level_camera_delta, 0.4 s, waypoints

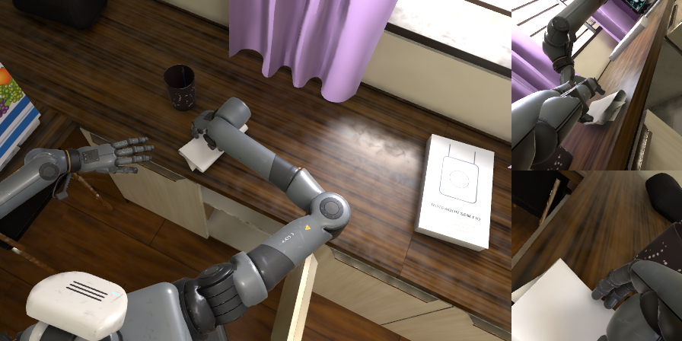R -84 1078 618, 9 99 -6, -78 11 61, 73, tips 17 2 124, 28 91 125, 6 92 125, -17 91 121. L -323 1065 519, 37 87 31, -88 44 -18, 28, tips 58 -103 74, 33 -142 96, 6 -153 101, -22 -144 97. Camera 1883, 5 90 43, 100 -5 0

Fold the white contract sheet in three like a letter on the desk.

R507456493488500486499t500499500i500502500m500502500r500502500 L500500500500500500499t500500499i500500500m500500500
